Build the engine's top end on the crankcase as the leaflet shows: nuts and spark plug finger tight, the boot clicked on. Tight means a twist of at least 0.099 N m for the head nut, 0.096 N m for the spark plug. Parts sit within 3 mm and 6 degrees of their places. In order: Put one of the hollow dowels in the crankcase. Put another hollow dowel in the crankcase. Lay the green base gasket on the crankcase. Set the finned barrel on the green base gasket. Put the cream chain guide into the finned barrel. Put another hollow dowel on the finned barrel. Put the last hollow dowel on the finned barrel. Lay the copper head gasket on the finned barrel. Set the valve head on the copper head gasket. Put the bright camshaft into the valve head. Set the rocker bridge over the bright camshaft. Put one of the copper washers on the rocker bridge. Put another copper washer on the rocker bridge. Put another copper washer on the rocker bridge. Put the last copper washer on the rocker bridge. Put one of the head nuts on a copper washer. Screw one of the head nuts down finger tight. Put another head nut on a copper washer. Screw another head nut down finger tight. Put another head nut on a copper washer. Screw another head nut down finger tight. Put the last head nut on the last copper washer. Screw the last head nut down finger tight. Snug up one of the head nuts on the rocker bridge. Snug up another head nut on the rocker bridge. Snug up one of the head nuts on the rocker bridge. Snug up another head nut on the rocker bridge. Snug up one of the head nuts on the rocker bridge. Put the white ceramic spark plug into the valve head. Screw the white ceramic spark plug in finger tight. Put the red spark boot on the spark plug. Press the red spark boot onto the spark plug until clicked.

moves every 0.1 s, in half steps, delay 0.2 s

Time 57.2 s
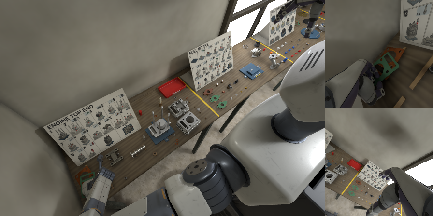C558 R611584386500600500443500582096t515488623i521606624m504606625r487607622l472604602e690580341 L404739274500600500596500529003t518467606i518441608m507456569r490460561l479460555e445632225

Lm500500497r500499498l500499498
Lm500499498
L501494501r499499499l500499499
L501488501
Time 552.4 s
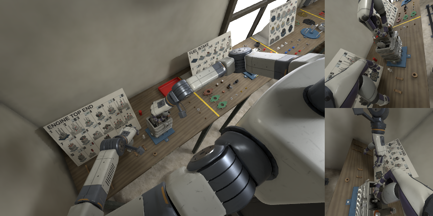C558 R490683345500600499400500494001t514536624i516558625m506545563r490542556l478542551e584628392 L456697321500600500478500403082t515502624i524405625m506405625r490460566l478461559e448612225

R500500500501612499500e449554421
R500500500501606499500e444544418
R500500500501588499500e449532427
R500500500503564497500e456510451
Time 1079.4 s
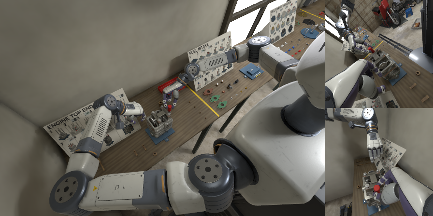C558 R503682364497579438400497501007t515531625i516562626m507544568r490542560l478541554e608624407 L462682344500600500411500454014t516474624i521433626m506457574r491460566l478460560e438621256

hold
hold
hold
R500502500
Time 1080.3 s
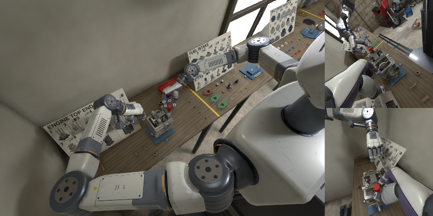C558 R503683364497579438400497501006t516532625i516561626m507544568r490542560l478541554e607625406 L462682344500600500411500454014t516474624i521433626m506457574r491460566l478460560e438621256

Rt500507498r500500499l501500499
Rt500507498i501492498m500500498r500500498
L500500500
Rt500507498m500500498l500501499
Rr499501499
Rt500504499i500496499r500500499
R500502500t500501500i499500500m500500501r500500501l500499501
Rt500498500i500502500
Rt500496500i500504500
Rt500493500i500507500m500500502r500499501l500500501
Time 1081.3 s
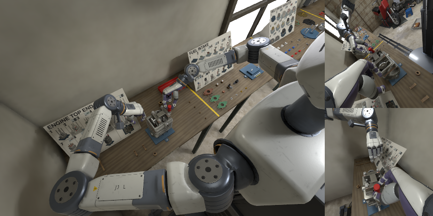C558 R503683364496579438400496501006t516532624i515561626m507544565r490542558l479541553e607625406 L462682344500600500411500454014t516474624i521433626m506457574r491460566l478460560e438621256

Rt499495500m499499505r500500502l501499503
Ri500503500m499499505r500500502l501498503
Rm499500505r500500502l501498503
R500498500m500500502r500500502l500500502
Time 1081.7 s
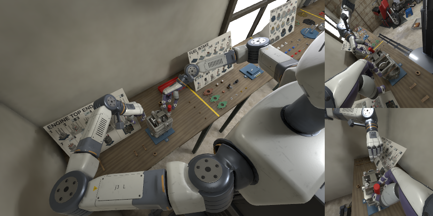C558 R503683364497579438400497501014t516527624i515567626m507544567r490541560l478540554e607625406 L462682344500600500411500454014t516474624i521433626m506457574r491460566l478460560e438621256

R500496500m500500502r500500502l500500502
R500492500504500499500m500500502r500500502
R501488499511500497500r500500502l500500501
R501484499518500496500e487444512
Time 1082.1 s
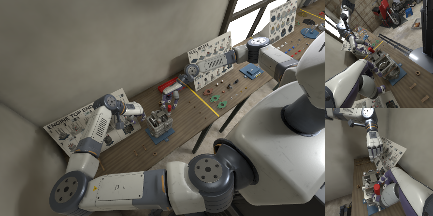C558 R503683364497579438400497501016t516525624i515569626m506543572r490541563l479539558e607625406 L462682344500600500411500454014t516474624i521433626m506457574r491460566l478460560e438621256

R503482497521500496500r500499501e484434512
R501482499524500496500r500499501l500500501
R500482497527500496500
R499484496531500498500
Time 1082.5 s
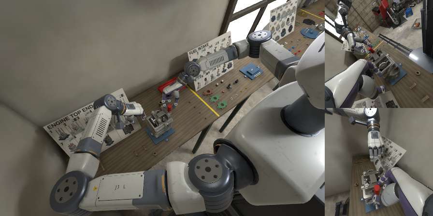C558 R504681364498584446400499501016t516525624i515569626m506543574r490541565l479539559e605617408 L462682344500600500411500454014t516474624i521433626m506457574r491460566l478460560e438621256

R499486493533500499500
R499486493533500499500
R499486493533500499500
R497486494530500499500
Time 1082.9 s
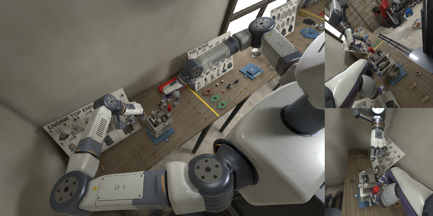C558 R504678364499593464400500501016t516525624i515569626m506543574r490540566l479539560e600603409 L462682344500600500411500454014t516474624i521433626m506457574r491460566l478460560e438621256

R499490496524500499500e482482495
R497492497516500499500
R499498499508500500500
hold
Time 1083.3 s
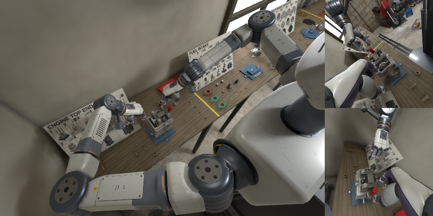C558 R503676364500598482400500501016t516525624i515569626m506543574r490540566l479539560e596597408 L462682344500600500411500454014t516474624i521433626m506457574r491460566l478460560e438621256

R500500500
hold
hold
R500500500501500499500t500505500i500494500
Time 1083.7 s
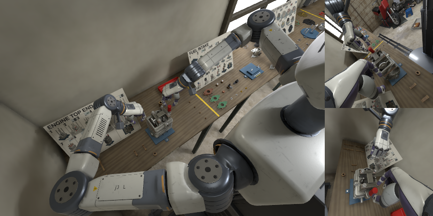C558 R503675364499599486400500501016t516525624i515569626m506543574r490540566l479539560e595596408 L462682344500600500411500454014t516474624i521433626m506457574r491460566l478460560e438621256

R500502500
Rt500505500i500494500
Rt499504500i500493500
Rt499504500i500494500
Rt500504500i501493500
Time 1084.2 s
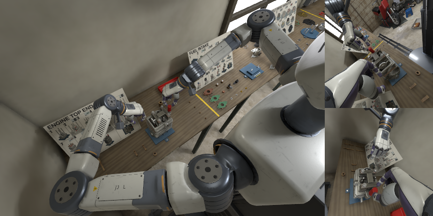C558 R503676364500599486400500501009t516530624i516563626m506543574r490540566l479539560e595596408 L462682344500600500411500454014t516474624i521433626m506457574r491460566l478460560e438621256

Rt500505500i501493500
Rt500505500i501493499
Rt500505500
Rt500505500
